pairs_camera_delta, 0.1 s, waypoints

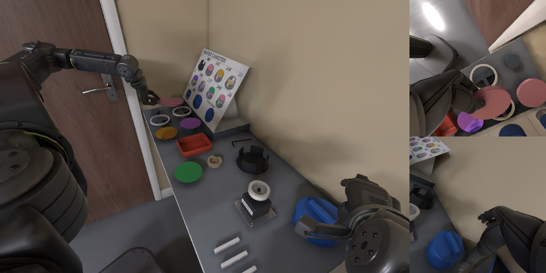R 257 132 343, 24 53 81, 50 -79 36, 81, tips 13 -10 103, 18 89 104, 3 90 105, -11 90 102, -24 88 86. L -222 -169 860, 67 10 73, 41 -88 -25, 0, tips 13 -31 104, 13 -48 105, 5 -38 53, -8 -34 48, -18 -34 43. Base. Camera 1352, -1 -81 -58

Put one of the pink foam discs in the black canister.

R: position x=+0 y=+0 z=+0 rotation rx=-0.2 ry=+0.2 rz=-0.2 thumb thumb_x=+0 thumb_y=+0 thumb_z=+0 index index_x=+0 index_y=+0 index_z=+0 ring ring_x=+0 ring_y=+0 ring_z=+0 little little_x=+0 little_y=+0 little_z=+0 | L: position x=+48 y=+33 z=-46 rotation rx=-0.5 ry=+3.1 rz=+2.5 thumb thumb_x=+1 thumb_y=-7 thumb_z=-2 index index_x=+1 index_y=+5 index_z=-2 middle middle_x=+0 middle_y=+0 middle_z=+0 ring ring_x=+0 ring_y=+0 ring_z=+0 little little_x=+0 little_y=+0 little_z=+0 | base forward=+0 left=+0 turn_left=+0.1
